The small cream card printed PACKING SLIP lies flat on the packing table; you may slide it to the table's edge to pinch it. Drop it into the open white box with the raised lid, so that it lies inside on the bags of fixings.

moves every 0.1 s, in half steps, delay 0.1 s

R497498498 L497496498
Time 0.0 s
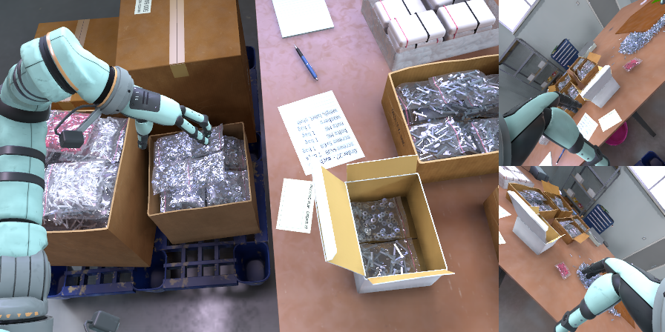C561 R475646256500600500600500504081t513490603i518589604m503589605e455592180 L457641342500600500400500495080t513510603i518411604m503410605e384645367

L498498499500498500500
L502506511498494499500
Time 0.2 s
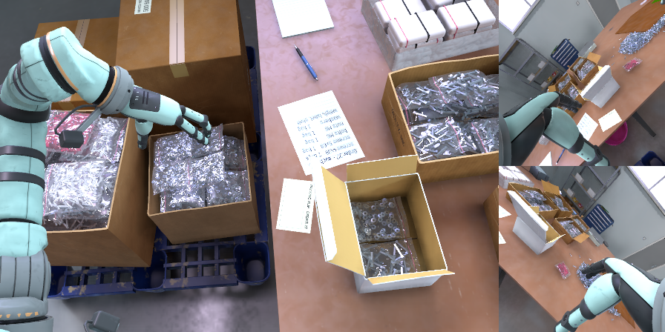C561 R475646256499600500600501504081t513490603i518589604m503589605e455592180 L457641342500600500400500495080t513510603i518411604m503410605e384645367

R499496497 L508518529496486500500e503522502
L512532548493476500500e502538504
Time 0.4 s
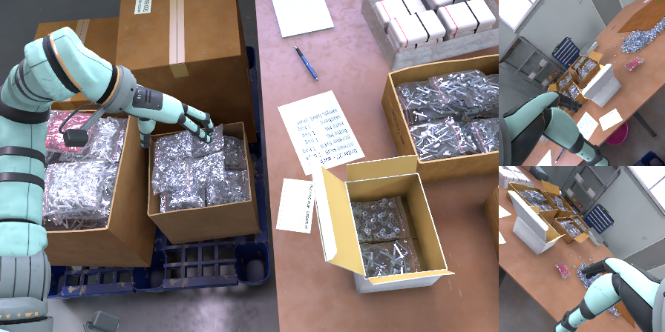C561 R475646256500600500600500505081t513490603i518589604m503589605e455592180 L457642344500600498400500492080t513510603i518411604m503410605e384646367

L519552562490468501500e502552504
L526572571489464502500e510562504
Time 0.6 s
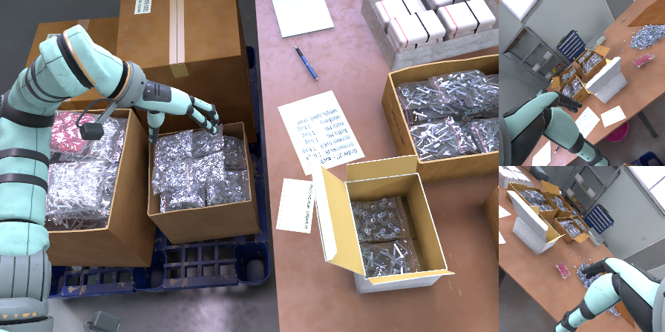C561 R475646256500600500600500505081t513490603i518589604m503589605e455592180 L459647350500600495402499481080t513510603i518411604m503410605e384650367

Re502500501 L533592571487460506500e519576500
L541614562487460509500e531586496
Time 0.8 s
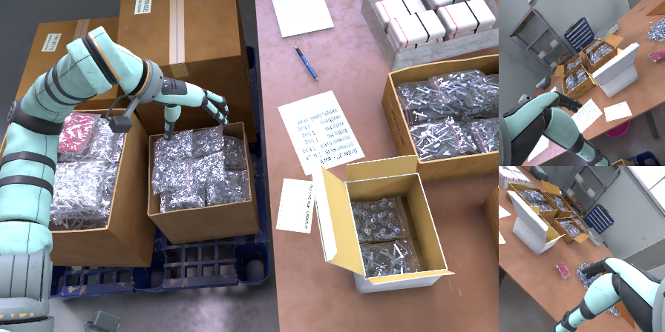C561 R475646256500600500600500505081t513490603i518589604m503589605e455592180 L463656358499599489406496467080t513510603i518411604m503410605e385656368

L550628541488464511500e543594489
L560638517491470513500e556594483
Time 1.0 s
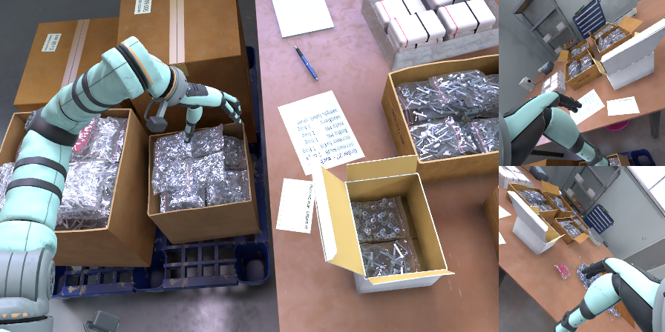C561 R475646256500600500600500504081t513490603i518589604m503589605e455592180 L468670364497599483412490454080t513510603i518411604m503410605e388666367

L570636490496476514500e566588475
L575628465501484513500e574582469
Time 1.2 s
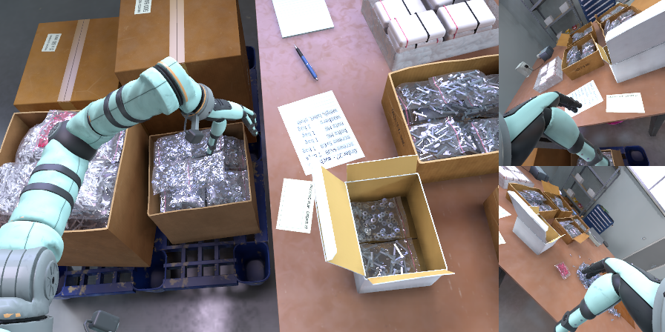C561 R475646256500600500600500504081t513490603i518589604m503589605e455592180 L475686365493598479418483446080t513510603i518411604m503410605e394675366

L574610443505490510500e578572464
L570592431506496509500e575560460
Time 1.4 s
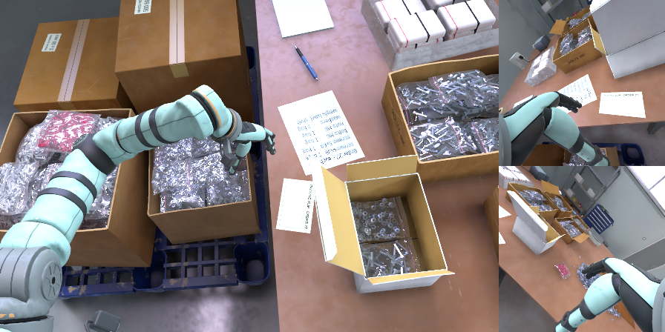C561 R476646256500600500600500504081t513490603i518589604m503589605e455591180 L484700361488597479422478442080t513510603i518411604m503410605e402684363

L563570431508500505500e570546462
L551548435511502502500e558534466
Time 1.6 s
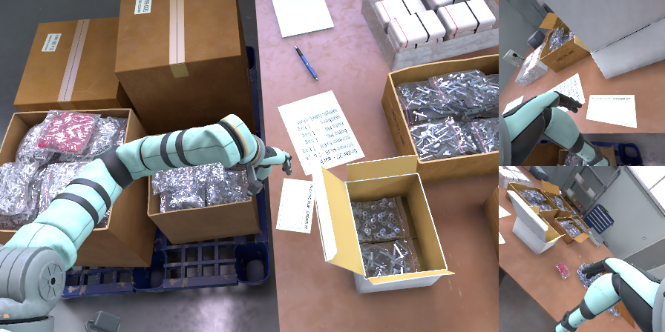C561 R476646256500600500600500504081t513490603i518589604m503589605e455592180 L491710353485597482423477440080t513510603i518411604m503410605e410690359

L536530447509502501500e544524471
L520514468504502500500
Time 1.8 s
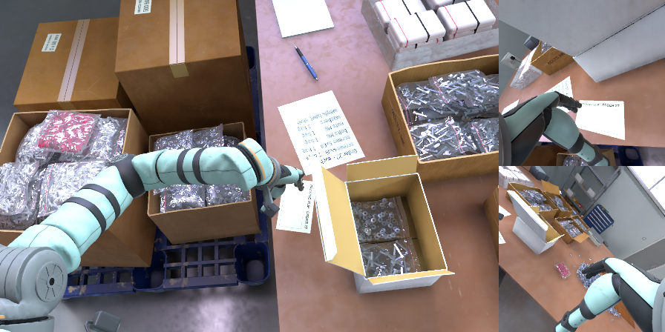C561 R475646256500600500600500504081t513490603i518589604m503589605e455592180 L497715347483598486423478440080t513510603i518411604m503410605e417694355

L507504485501502498500
hold
